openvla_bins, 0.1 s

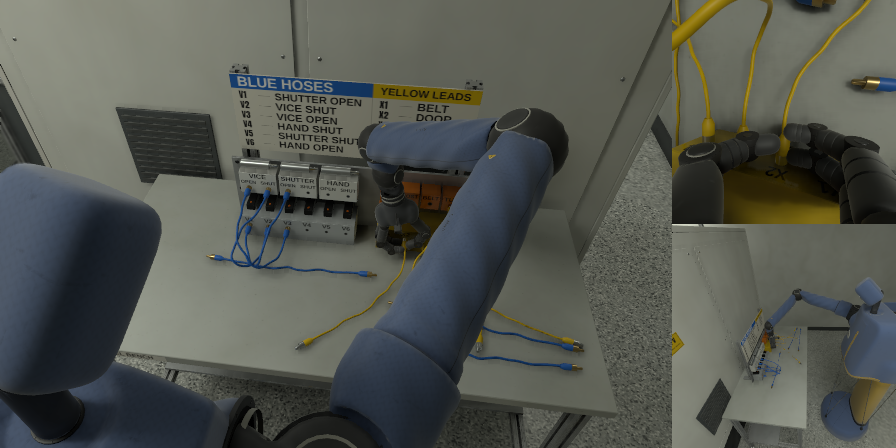R 188 65 1399, 24 72 65, -97 12 22, 4, tips 0 -16 159, 15 9 160, -15 14 160. Base. Camera 1073, 0 -71 -71

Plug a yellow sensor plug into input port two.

128 128 128 128 128 128 0 128 128 128 128 128 128 128 128 128 128 128 128
